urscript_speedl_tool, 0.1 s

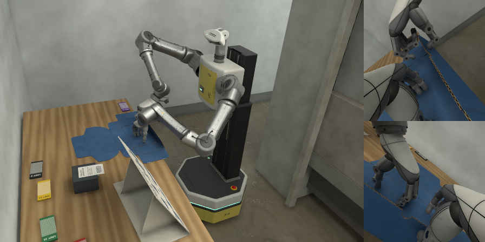R -189 948 1615, -9 99 -4, -90 -10 -43, 22, tips 16 26 122, 17 81 123, 7 47 80, -11 43 71. L -189 990 1498, -1 100 0, 49 1 -87, 60, tips 12 -13 134, 25 -89 135, 7 -89 135, -11 -90 132. Base. Camera 1009, 2 50 87, 100 -5 0

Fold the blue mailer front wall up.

speedl(in_tool([-0.002, -0.062, -0.003, 0.00, 0.00, 0.00]), a=5) # right
rq_move(192) # right
set_thumb([-0.007, -0.016, 0.002]) # right
set_index([0.000, 0.000, 0.000]) # right
set_middle([0.000, 0.000, 0.000]) # right
set_ring([0.000, 0.000, 0.000]) # right
speedl(in_tool([0.000, 0.000, 0.000, 0.00, 0.00, 0.00]), a=5) # left
rq_move(103) # left
set_thumb([0.000, 0.000, 0.000]) # left
set_index([0.000, 0.000, 0.000]) # left
set_middle([0.000, 0.000, 0.000]) # left
set_ring([0.000, 0.000, 0.000]) # left
set_base([0.000, 0.000, 0.00])
